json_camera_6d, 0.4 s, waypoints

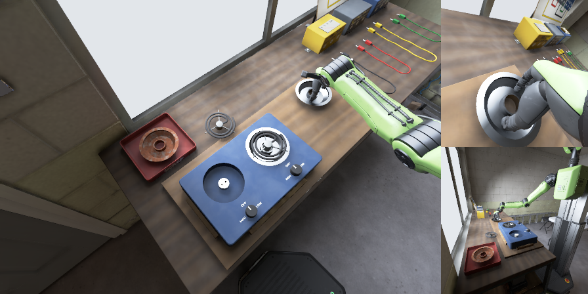R 355 -211 851, 2 48 88, 34 -83 44, 37, tips 15 11 124, 15 82 125, 6 44 74, -10 40 66. Base. Camera 696, -2 -47 -88
{"arm": {"position": [0.355, -0.211, 0.851], "rotation": [-0.941, -0.289, 0.174, 0.337, -0.831, 0.443], "gripper": 0.037, "thumb": [0.015, 0.011, 0.124], "index": [0.015, 0.082, 0.125], "middle": [0.006, 0.044, 0.074], "ring": [-0.010, 0.040, 0.066]}, "base": [0.000, 0.000, 0.000]}

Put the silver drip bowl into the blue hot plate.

{"arm": {"position": [0.355, -0.209, 0.856], "rotation": [-0.946, -0.278, 0.166, 0.324, -0.835, 0.444], "gripper": 0.037, "thumb": [0.015, 0.011, 0.124], "index": [0.016, 0.082, 0.125], "middle": [0.006, 0.044, 0.074], "ring": [-0.010, 0.040, 0.066]}, "base": [0.000, 0.000, -0.001]}
